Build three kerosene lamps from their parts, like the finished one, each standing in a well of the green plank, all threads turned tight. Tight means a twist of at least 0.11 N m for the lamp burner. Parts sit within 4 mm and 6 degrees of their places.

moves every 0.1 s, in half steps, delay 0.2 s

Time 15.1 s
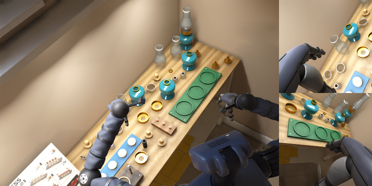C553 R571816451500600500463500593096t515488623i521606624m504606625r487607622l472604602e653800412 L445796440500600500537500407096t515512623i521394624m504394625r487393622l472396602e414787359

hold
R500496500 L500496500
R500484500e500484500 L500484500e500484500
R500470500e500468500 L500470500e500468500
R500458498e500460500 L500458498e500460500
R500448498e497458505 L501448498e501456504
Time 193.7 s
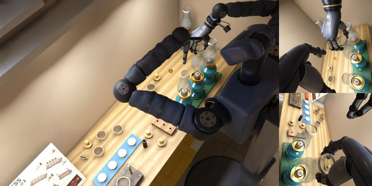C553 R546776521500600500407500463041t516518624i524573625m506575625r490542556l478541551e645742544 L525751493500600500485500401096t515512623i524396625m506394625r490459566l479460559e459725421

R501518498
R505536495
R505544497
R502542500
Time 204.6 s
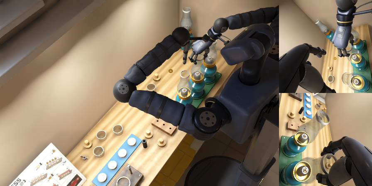C553 R547794520495600507407498463041t513517624i525572626m506575625r490543556l478542551e648748542 L525751493500600500485500401096t515512623i524396625m506394625r490459566l479460559e459724421

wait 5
Rt502518496
hold
hold
hold
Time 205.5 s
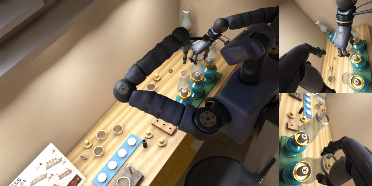C553 R547794520495600507407498463041t513517624i525572626m506575625r490543556l478542551e648748542 L525751493500600500485500401096t515512623i524396625m506394625r490459566l479460559e459724421

hold
hold
Rt503518497
hold
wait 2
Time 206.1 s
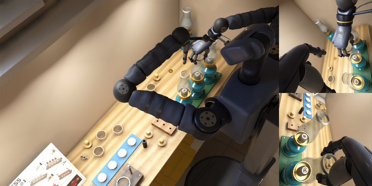C553 R547794520495600507407498463041t514517624i525572626m506575625r490543556l478542551e648748542 L525751493500600500485500401096t515512623i524396625m506394625r490459566l479460559e459724421

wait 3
Rt501517497m499492498
Rt500508499i499497499m500496499
Rt500499500i500501500m501500500
R500496500t500498500i500502500m501502500
R500484500t500497500i500503500m500503500
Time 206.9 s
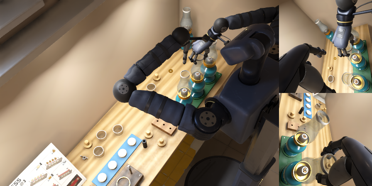C553 R547794520495600507407498463042t515517624i525572625m506575625r490543556l478542551e648748542 L525751493500600500485500401096t515512623i524396625m506394625r490459566l479460559e459724421

R500470500t500497500i500504500m500504500
R500452498t500492500i500512500m500509500r500499502l500499501
R502436500t500485500i499518500m500516500r500498506l501498505
R505420503t501482501i499524500m500522500r500499505l500499503e498470500 Le500500500
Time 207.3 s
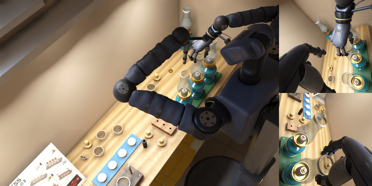C553 R547790520495600507407498463050t515513624i525576626m507579625r490543556l478542551e648747542 L525751493500600500485500401096t515512623i524396625m506394625r490459566l479460559e459724421

R512408505498500499500t501483499i499518499m500520500r500499503l501499505
R530410513497500497500t500488499r500500502l501499504
R549418523497500497500i500504499
R564428526496500499500t500496499r500500502l500500502
